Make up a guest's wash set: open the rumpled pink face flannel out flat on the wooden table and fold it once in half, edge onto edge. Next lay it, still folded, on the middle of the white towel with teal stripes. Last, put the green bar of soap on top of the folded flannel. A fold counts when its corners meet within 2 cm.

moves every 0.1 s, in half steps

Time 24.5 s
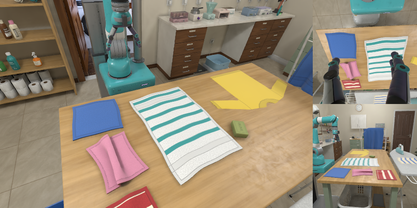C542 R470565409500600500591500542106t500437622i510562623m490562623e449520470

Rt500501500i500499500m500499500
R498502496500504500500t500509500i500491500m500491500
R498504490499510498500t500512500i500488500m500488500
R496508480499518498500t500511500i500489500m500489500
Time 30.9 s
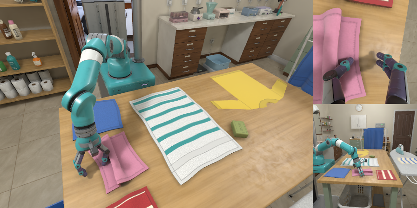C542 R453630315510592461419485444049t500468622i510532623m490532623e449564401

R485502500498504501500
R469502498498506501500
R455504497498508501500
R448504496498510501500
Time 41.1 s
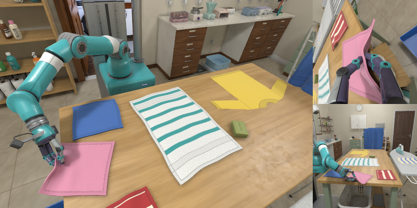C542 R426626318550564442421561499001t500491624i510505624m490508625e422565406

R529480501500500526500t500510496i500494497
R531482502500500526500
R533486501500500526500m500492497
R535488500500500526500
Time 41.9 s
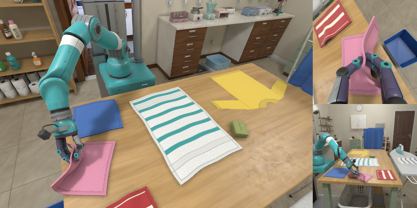C542 R439621318523578442404528498001t500491624i510506624m490508625e438550410

R531502502500500524500
R522500501499500522500
R520502500501500522500
R520502500501500522500
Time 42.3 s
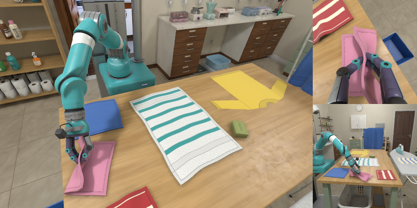C542 R444621318510581442401511498001t500491624i510506624m490508625e444548411

R520502500499500522500
R519500503499500522500
R520500500501500522500
R520502500501500522500
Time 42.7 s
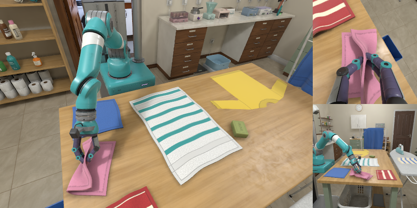C542 R448622318497581441400495498001t500492624i510506624m490508625e450547411

R518504501500500520500
R518506501498500520500
R518506501499500522500
R518506501501500522500
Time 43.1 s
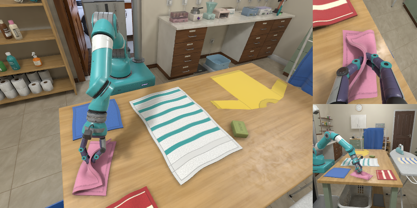C542 R452623318485579441402480498001t500492624i510506624m490508625e455548411

R517506499501500522500
R517508499499502522500
R517508499499502522500
R515506500499500522500
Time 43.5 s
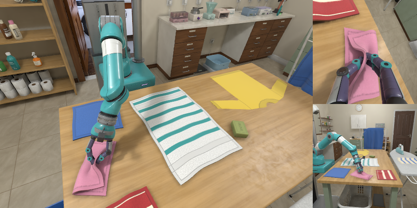C542 R455624318473576441406465499001t500492624i510506624m490508625e460551410

R515506500501500522500
R515508500500500520500
R515508500498500520500
R513508501499500522500
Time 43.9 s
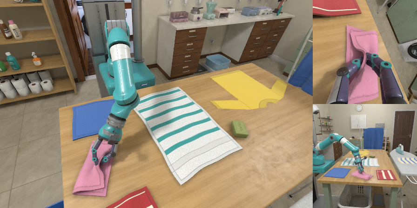C542 R458625318462571440413451499001t500492624i510506624m490508625e465554408

R513504501499500522500
R513504501501500522500
R513502501501500522500
R513504501500500520500
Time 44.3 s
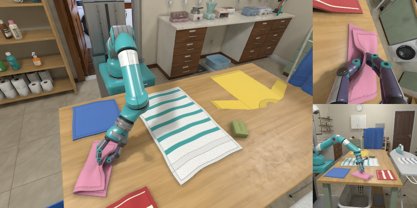C542 R461626319451564440421438498001t500492624i510506624m490508625e470558407

R511504500498500520500
R509504501499500522500
R509502501499500522500
R509502501500500520500
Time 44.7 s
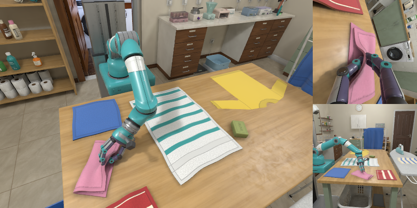C542 R463627319442555440432427499000t500492623i510506624m490509625e475563406

R506502499499500513500
hold
hold
hold
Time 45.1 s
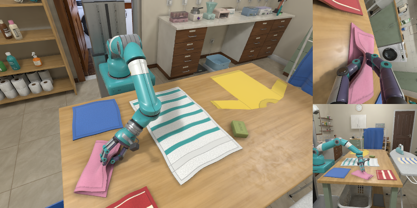C542 R463627319439551440436423499000t500492623i510506624m490509625e476565406

Rt500506497i500495498m500492497
R500498500t500499498i500502498m500499497
R500494500t500492499i500509499m500507498
R501494502t500489499i500512499m500509498
R503492501t500489500i500511500m500510499
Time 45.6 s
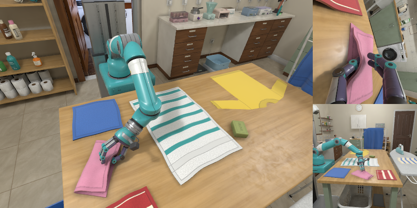C542 R463626319439551440436423499015t500484622i510514623m490514623e476564406

R506490499t500494500m500506500
R513488501502500499500t500498500i500503500
R521488504501500497500
R523480508505498491500
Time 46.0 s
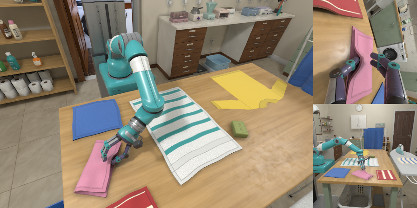C542 R467623319440553440435424498023t500481622i510518623m490518623e477564407

R518472512509496485500
R512466517514492477500
R507466521517490473500
R502470519520484476500
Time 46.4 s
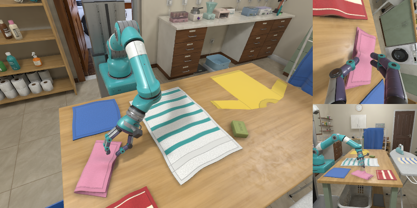C542 R469617323453567443424436487023t500481622i510518623m490518623e474554411

R496478517523480483500
R489488516527476491500
R487496516526474495500
R487500514527472497500
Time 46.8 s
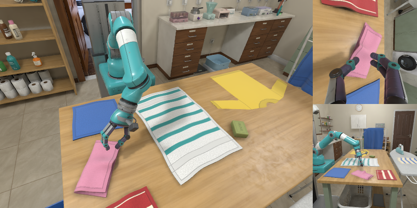C542 R468615327467580449425445462023t500481622i510518623m490518623e468547414

R484500513528470499500
R484502513526470500500
R484500513526470500500
R484500513528470499500
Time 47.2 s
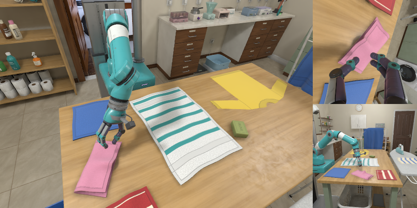C542 R465615330478589459436455437023t500481622i510518623m490518623e463546414

R484502513528470499500
R484502513526470500500
R487502514526470500500
R485502515527470502500
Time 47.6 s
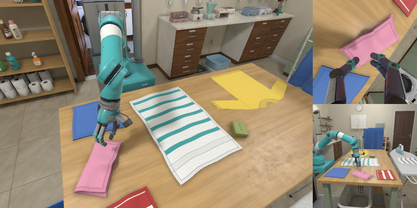C542 R462616333485595473452470418023t500481622i510518623m490518623e460547412

R484502513529470501500
R486502513528472499500
R486502513528472499500
R484502513526470500500
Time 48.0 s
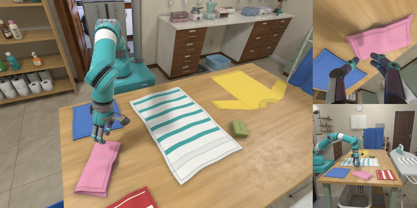C542 R459616336490599490470487405023t500481622i510518623m490518623e457553408

R486502513526470500500
R488502512523472499500
R488504512520474500500
R490502511513480501500
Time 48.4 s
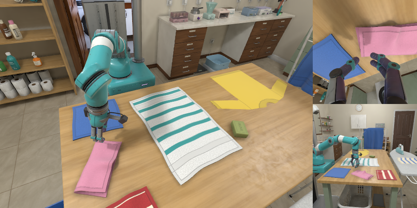C542 R456616339491599503490502401023t500481622i510518623m490518623e456560403

R492500508507488501500
R497502503504494500500
hold
R500500500
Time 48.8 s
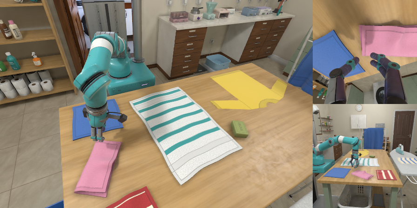C542 R455617340490599506494505400023t500481622i510518623m490518623e456562402

hold
R500500500t500496500i500504500m500504500
R502506499499500509500t500488500i500512500m500512500
R506514499499500518500t500488500i500513500m500513500
R511522500501500528500t500491500
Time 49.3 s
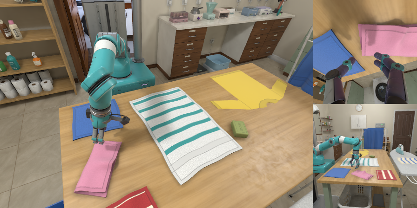C542 R456618340482598505494504400043t500471622i510528623m490528623e457563402

R513528499500502535500i500505500
R513532499497502538500
R513532501494502537500
R509530501495502528500
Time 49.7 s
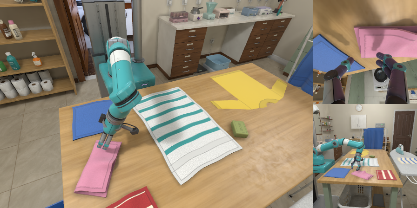C542 R458625340457590504491500400048t500468622i510531623m490531623e466568401

R504528500496502517500
R499520498499498509500
R492514497504494505500
R478508490508482503500
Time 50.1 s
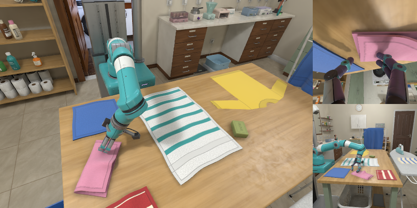C542 R457629339451587504494501400048t500468622i510531623m490531623e468571400

R465504485510472502500
R463500485509472501500
R470500487507478501500
R473502488504480500500
